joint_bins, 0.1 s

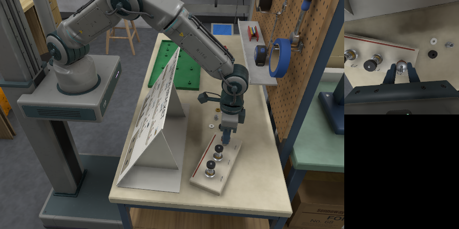R joints 30 49 17 85 -17 48 -2, 615 -198 881, 0 0 -100, 10 100 0, 28. Torso joints 540. Base. Camera 504 -848 1546, -8 74 -66, 100 9 -1

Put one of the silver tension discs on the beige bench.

128 130 127 128 128 127 128 20 128 128 128 128
